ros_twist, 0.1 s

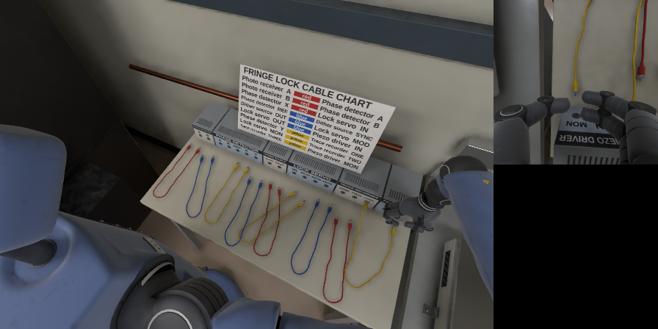R 657 -659 74, 0 0 -100, -3 100 0, 17, tips 0 -20 158, 15 18 160, -15 19 160. Base. Camera 135 -369 1001, 45 31 -84, 47 -88 -7

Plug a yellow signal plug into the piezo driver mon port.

twist: {linear: {x: -0.054, y: 0.001, z: -0.108}, angular: {x: 0.01, y: 0.00, z: 0.53}}
gripper: {position: 0.017}
thumb: {thumb_x: 0.000, thumb_y: 0.000, thumb_z: 0.000}
index: {index_x: 0.000, index_y: 0.000, index_z: 0.000}
middle: {middle_x: 0.000, middle_y: 0.000, middle_z: 0.000}
cmd_vel: {linear: {x: 0.000, y: 0.000}, angular: {z: 0.00}}
